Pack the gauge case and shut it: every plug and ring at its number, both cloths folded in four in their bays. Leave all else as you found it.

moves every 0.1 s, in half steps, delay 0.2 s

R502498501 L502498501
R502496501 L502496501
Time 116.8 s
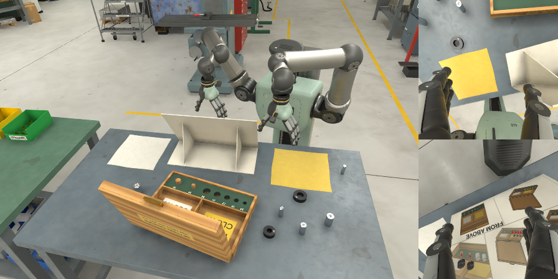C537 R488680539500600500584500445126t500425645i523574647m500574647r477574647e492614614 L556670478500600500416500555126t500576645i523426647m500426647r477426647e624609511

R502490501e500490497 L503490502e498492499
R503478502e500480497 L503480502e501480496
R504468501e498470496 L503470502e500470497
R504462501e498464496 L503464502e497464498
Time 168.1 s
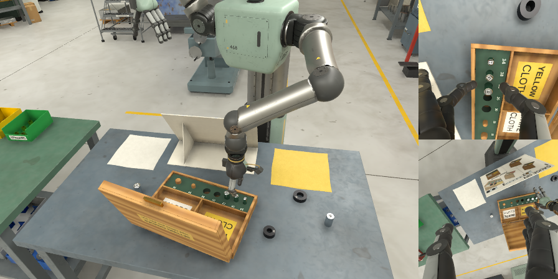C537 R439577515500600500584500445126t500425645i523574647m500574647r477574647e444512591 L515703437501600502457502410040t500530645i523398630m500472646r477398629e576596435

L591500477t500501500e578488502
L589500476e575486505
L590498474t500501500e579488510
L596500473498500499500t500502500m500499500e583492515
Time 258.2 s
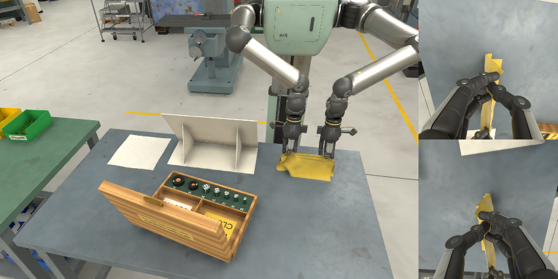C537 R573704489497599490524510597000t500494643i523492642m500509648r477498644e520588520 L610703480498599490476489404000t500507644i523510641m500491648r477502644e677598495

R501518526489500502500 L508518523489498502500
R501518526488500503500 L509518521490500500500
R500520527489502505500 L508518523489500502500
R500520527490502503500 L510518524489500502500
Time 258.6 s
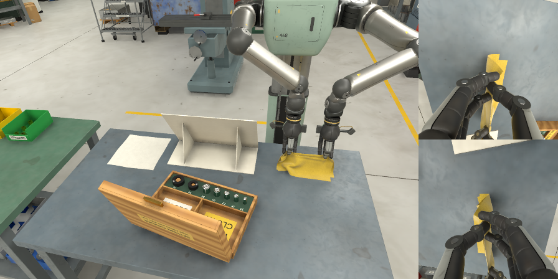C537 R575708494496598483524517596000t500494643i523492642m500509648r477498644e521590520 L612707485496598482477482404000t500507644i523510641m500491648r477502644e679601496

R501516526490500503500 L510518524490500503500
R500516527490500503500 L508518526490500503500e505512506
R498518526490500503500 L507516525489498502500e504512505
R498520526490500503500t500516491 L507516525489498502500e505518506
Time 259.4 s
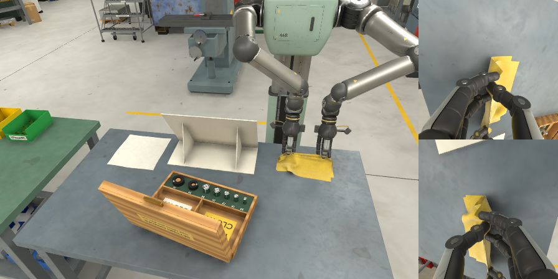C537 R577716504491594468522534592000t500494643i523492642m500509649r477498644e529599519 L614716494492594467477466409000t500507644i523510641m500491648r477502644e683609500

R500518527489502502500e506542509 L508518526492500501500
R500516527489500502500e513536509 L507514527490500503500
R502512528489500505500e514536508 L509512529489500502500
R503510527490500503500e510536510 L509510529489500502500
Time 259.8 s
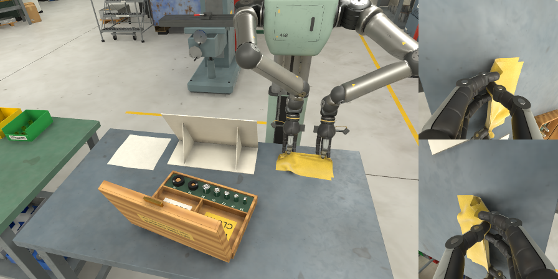C537 R578720508490592462523539589000t500494643i523492642m500509648r477498644e530606521 L615720498491592462478461411000t500507644i523510641m500491648r477502644e683612501

R500508524490500503500e506532509 L508508526490500503500
R498506520e507524507 L506504519
R497504515496500502500 L505502511496498499500
L504500505
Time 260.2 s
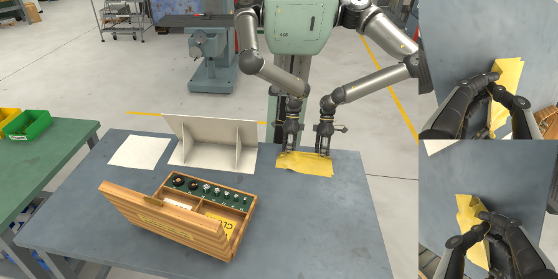C537 R580722514488589455521546586000t500494643i523492642m500509649r477498644e533614523 L617722504489589455478453414000t500507644i523510641m500491648r477502644e684615502

R495500506
hold
hold
hold
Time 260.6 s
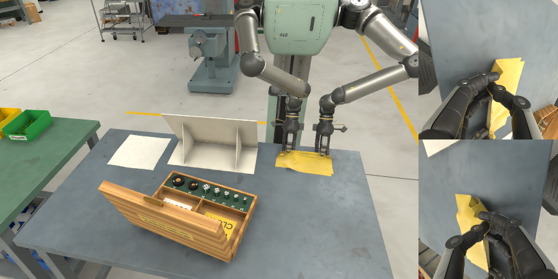C537 R580723515488588454521547586000t500494643i523492642m500509648r477498644e534615523 L617722505489588454479452415000t500507644i523510641m500491648r477502644e684616502

R495496504t500514492i500502501m500485493r500496498 L503496502t500484491i500498501m500515493r500504498
Rt500508496i500506502m500490495r500501500 L502496504t500490495i500493503m500511495r500500499
R494494505t500497500i500515504m500499497r500510502 L502494504t500501500i500483505m500502498r500491502
R494494508t500497501i500513504m500499498r500509502 L504494505t500501501i500486504m500503498r500493502
R497492510t500493502i500512503m500501498r500511502 L503492510t500505501i500487503m500500498r500491502
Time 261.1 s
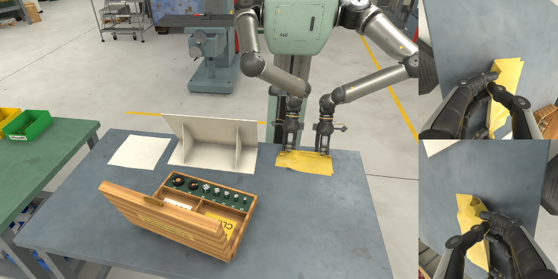C537 R580722515488588454521547586000t500494643i523498644m500509648r477502645e534615523 L617722506489588454479452415000t500507644i523503644m500490648r477498645e684616503

R499492514t500494502m500501499 L502492514499500502500t500503501i500495501m500502498r500495501
R502492521t500492502i500507501m500505500r500506501 L504492522t500507500i500494500m500498498r500494500
R506490526t500497501i500503501m500502501r500501500 L506490526t500502500i500498500m500499500r500499500
R506484526501500498500t500496500i500505500m500504501r500503500 L506486526503500500500t500504500i500496500m500495501r500497500
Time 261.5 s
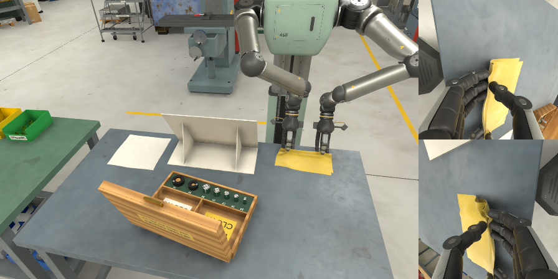C537 R580721517488588454521547586004t500488645i523510646m500510646r477511647e534615523 L618721508489588453479452415001t500510645i523492647m500492646r477490647e685616503

R505478524506500499500t500499500i500502500m500501500r500501500 L502480524507500497500t500501500m500497501r500499500
R502474514510502497500t500496500i500504500m500504500r500504500e498468489 L500474517510500497500t500504500i500495501m500495501r500496500
R501470508512502497500t500499500i500501500m500501500r500501500e494450484 L500470507512500497500t500501500i500498500m500499500r500499500
R500470507515500496500t500497500i500504500m500504500r500504500e484454488 L500468503514500495500t500504500i500496500m500496500r500496500
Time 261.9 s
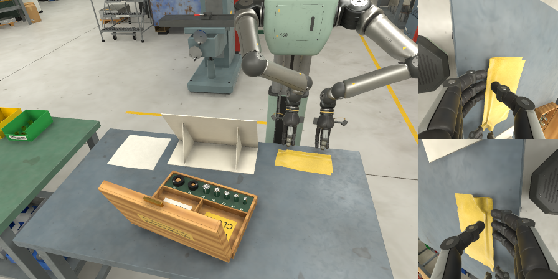C537 R581717522488589457521545587011t500484645i523514647m500513647r477514647e536615523 L619717513490589456479455413008t500514645i523488646m500488647r477488647e689618505

R498470506515500496500t500500499i500501500m500501500r500501500 L500468503514500495500t500501500i500499500m500499500r500499500e487496493
R498470503515500496500t500496500i500504500m500504500r500504500 L498468503514500495500t500504500i500496500m500496500r500496500e488486489
R499468504514500498500t500499500i500501500m500501500r500500499e476464495 L496468505515500496500t500501500i500499500m500499500r500499500e482470477
R501468506514500498500t500496500i500503500m500504500r500503500e479464495 L498468503514500495500t500504500i500496500m500496500r500496500e476456468
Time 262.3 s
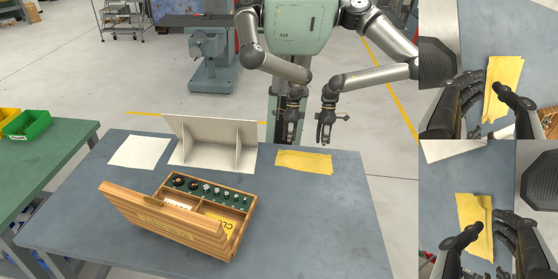C537 R581711523491594467523535591016t500482645i523517647m500516647r477517647e533606520 L619711514492594466477465409014t500517645i523485647m500485647r477485647e689620507

R503474507512500497500t500493500i500506500m500506500r500506500e477474498 L500472503514500495500t500507500i500494500m500493500r500494500e478454472
R501482506510500497500t500490500i500509500m500509500r500510500 L499480504t500510500i500491500m500490500r500491500e487468483
Rt500490500i500510500m500510500r500510500 Lt500511500i500489500m500489500r500489500
hold
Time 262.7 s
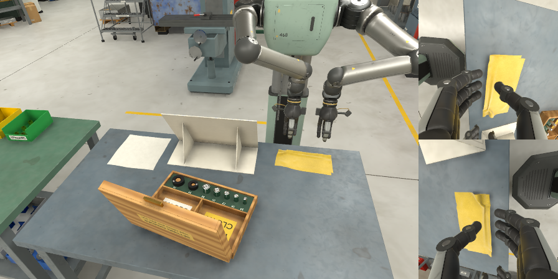C537 R582705524493597476523525594027t500477645i523521647m500521647r477521647e528599520 L619705514494597475477474406025t500522645i523480647m500479647r477480647e686612502

Rr500504500
hold
hold
hold
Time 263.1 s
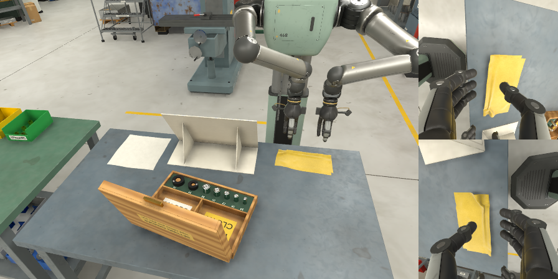C537 R582705524493597477523524594043t500469645i523530647m500530647r477530647e527599520 L620705514494597476476475406043t500531645i523470647m500470647r477470647e685611501

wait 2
R495476496501500498500 L497496498503492500500t500501500
R490452490504500498500t500499500e477450498 L496496492507484500500i500499500m500499500r500499500e491480491
R483428483508500499500e468424499 L492496484510478500500e486466485
R481414482512500497500e465400504 L491494481512474501500e486464485
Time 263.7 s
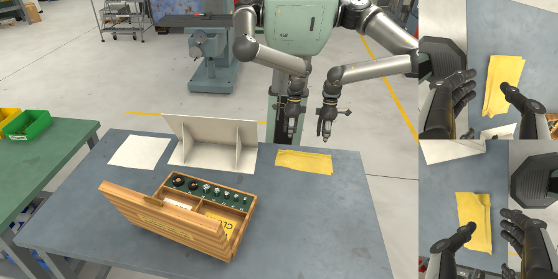C537 R581700523494597478524523594044t500469645i523530647m500530647r477530647e525594519 L619704513496597478482477404044t500531645i523470647m500470647r477470647e684609500

R480408480512500497500e457402511 L491494481512472501500t500502500i500499500m500499500r500499500e493474490
R481406479512500497500i500501500r500501500e453420518 L494494481512472501500
R479406478512500497500 L493494483512472501500i500499500m500499500r500499500
R479404478512500497500e456428527 L491494481512470501500
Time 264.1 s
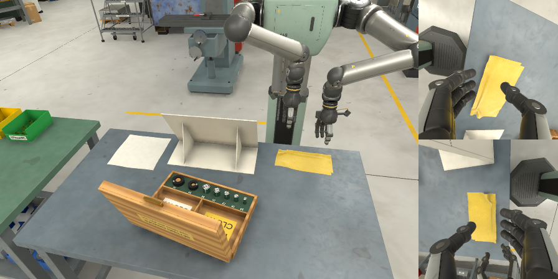C537 R577683519496599486524515596044t500468645i523530647m500530647r477530647e519578520 L618704509499599485500485401046t500532645i523469647m500469647r477469647e682604498

R481402479514500498500e465426529 L488496482513470499500t500501500i500499500m500499500r500499500
R478410482513500499500e467442528 L487498483513472499500i500499500m500499500
R470418483511500498500e464448533 L486500485512470501500t500501500i500498500m500499500r500498500e487490493
R461428486510500497500e466440540 L483498486509468501500i500499500m500499500r500499500e483482490
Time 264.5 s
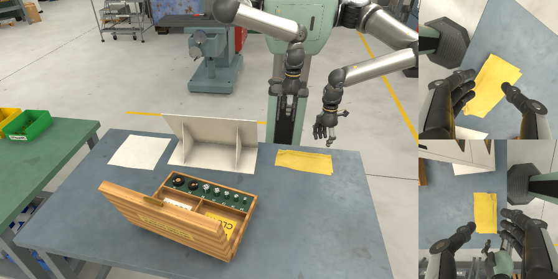C537 R573663514498600495524505597044t500468645i523531647m500530647r477531647e509562526 L616703505501600494521494403047t500533645i523468647m500468647r477468647e681603497

R454446492e466450537 L483500490504466501500e481488492
R451466499e463474530 L482502494502466501500
R447474501 L482502494502466501500
R444476502 L481502492500466500500
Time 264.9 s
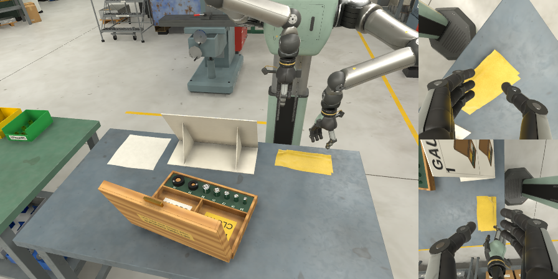C537 R565649511499600500524500597044t500468645i523531647m500530647r477531647e502550534 L613704502501600500545500411049t500534645i523467647m500468647r477467647e678600496

R442476502 L480502493499466502500
R440478504 L479504495499466502500
R440478504e462484539 L478506496500466500500
R441478507e473470545 L477506498500466500500
